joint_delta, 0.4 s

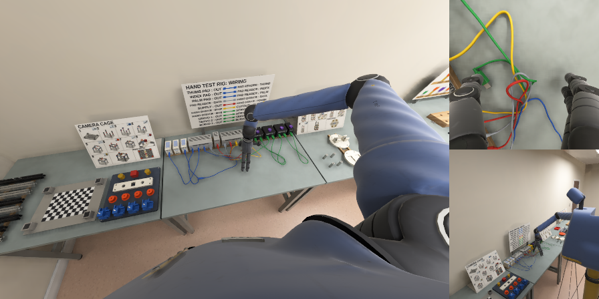R joints 80 44 -112 101 -63 -11 -19, 676 -277 34, -4 1 -100, -96 27 4, 152, tips 0 -93 176, 15 90 178, -15 91 178. Torso joints 874. Base. Head -12 52. Camera 131 -23 883, 60 -12 -79, -21 -98 0

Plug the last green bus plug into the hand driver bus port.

R502498503493492519496500t500505501i500500500m500500500 B500500500
